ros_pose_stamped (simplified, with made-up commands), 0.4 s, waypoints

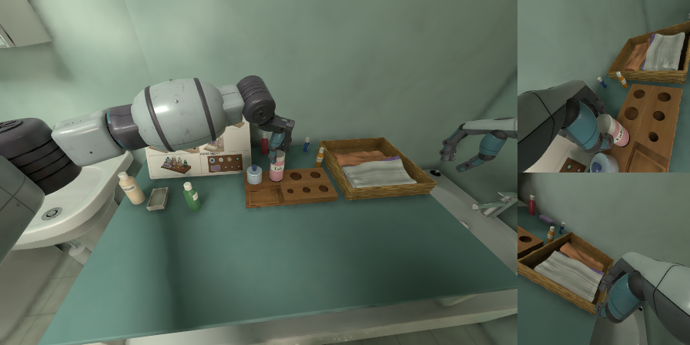R 616 -638 188, 5 0 -100, 100 0 5, 26, tips 22 35 153, 30 81 154, 6 82 155. L 766 -130 142, 0 1 -100, -79 61 0, 39, tips 21 -26 153, 30 -87 154, 5 -84 154. Base. Head -6 41. Camera 239 -8 527, 75 -7 -66, -10 -100 0
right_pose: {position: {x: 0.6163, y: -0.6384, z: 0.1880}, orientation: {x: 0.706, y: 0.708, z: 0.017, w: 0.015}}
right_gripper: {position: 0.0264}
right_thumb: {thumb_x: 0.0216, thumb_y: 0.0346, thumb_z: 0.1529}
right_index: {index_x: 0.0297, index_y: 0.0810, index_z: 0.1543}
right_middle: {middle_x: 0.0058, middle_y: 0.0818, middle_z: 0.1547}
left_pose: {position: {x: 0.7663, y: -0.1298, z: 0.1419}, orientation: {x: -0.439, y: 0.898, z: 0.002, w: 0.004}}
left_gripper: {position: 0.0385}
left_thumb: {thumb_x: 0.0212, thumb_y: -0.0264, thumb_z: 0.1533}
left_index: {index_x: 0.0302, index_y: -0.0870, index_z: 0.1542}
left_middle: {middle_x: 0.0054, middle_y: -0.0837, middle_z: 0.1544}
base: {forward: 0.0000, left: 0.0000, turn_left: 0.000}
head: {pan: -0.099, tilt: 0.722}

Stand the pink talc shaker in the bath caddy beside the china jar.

right_pose: {position: {x: 0.6168, y: -0.6379, z: 0.1883}, orientation: {x: 0.706, y: 0.708, z: 0.017, w: 0.015}}
right_gripper: {position: 0.0268}
right_thumb: {thumb_x: 0.0213, thumb_y: 0.0339, thumb_z: 0.1533}
right_index: {index_x: 0.0296, index_y: 0.0820, index_z: 0.1545}
left_pose: {position: {x: 0.7662, y: -0.1306, z: 0.1367}, orientation: {x: -0.435, y: 0.900, z: 0.003, w: 0.001}}
left_gripper: {position: 0.0240}
left_thumb: {thumb_x: 0.0223, thumb_y: -0.0440, thumb_z: 0.1501}
left_index: {index_x: 0.0296, index_y: -0.0761, index_z: 0.1525}
left_middle: {middle_x: 0.0057, middle_y: -0.0778, middle_z: 0.1525}
base: {forward: 0.0001, left: 0.0001, turn_left: 0.000}
